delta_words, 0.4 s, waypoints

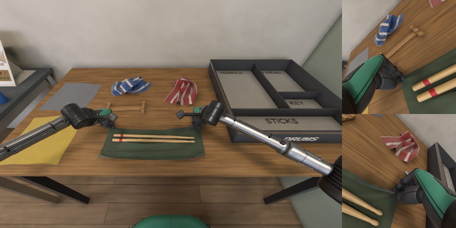R 117 509 393, 0 100 0, 0 0 100, 0, tips 16 41 125, 25 50 126, 5 49 126, -12 47 122, -28 49 110. L -277 512 383, 0 100 0, 0 0 -100, 0, tips 14 -48 123, 21 -46 124, 4 -50 126, -13 -46 122, -27 -49 109. Base. Head 0 43. Camera 536, 0 74 67, 100 0 0

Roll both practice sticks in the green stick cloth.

R up 9 away 3 open 1t502523490i495487494m500492496r500501500l500501500 L left 1 up 10 away 3 open 1t504483492i498511496m501507496r500499500l500499500 B500500500
